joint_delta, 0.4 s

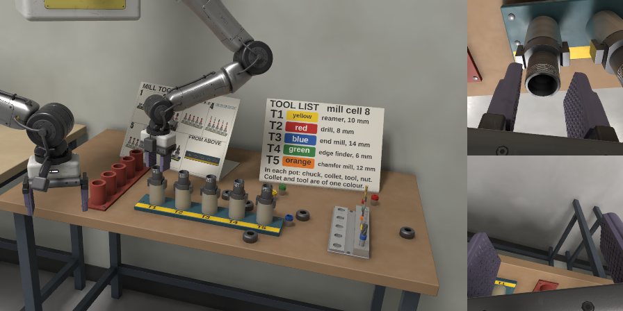R joints 56 36 -90 92 61 -71 75, 481 -180 240, 1 0 -100, -25 -97 0, 94. L joints 29 43 -106 118 18 -71 36, 155 172 141, 0 0 -100, 87 50 0, 41. Torso joints 701. Base. Camera 1420 -342 736, -79 49 -38, 50 86 6

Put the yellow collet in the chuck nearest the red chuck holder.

L530638516533540582453506 B500500500
